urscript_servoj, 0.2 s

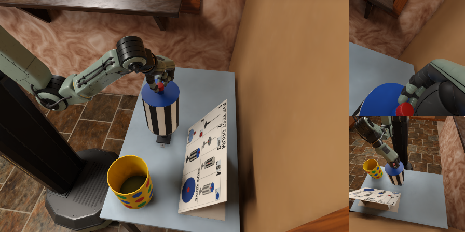R joints -11 17 111 33 -105 -45, 539 207 1130, 0 0 -100, 32 95 0, 21, tips 17 33 148, 31 71 149, 8 75 150, -13 50 68. Torso joints 842. Camera 760 -340 1715, -17 57 -80, 96 27 -1
servoj([-0.1888, 0.2980, 1.9376, 0.5755, -1.8373, -0.7878])
rq_move(208)
set_thumb([0.017, 0.033, 0.148])
set_index([0.031, 0.071, 0.149])
set_middle([0.008, 0.075, 0.150])
set_ring([-0.013, 0.050, 0.068])
set_torso([0.842])

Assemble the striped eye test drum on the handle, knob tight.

servoj([-0.2295, 0.2319, 2.0387, 0.4078, -1.7382, -0.5227])
rq_move(242)
set_thumb([0.022, 0.045, 0.145])
set_index([0.029, 0.066, 0.148])
set_middle([0.008, 0.067, 0.148])
set_ring([-0.014, 0.052, 0.068])
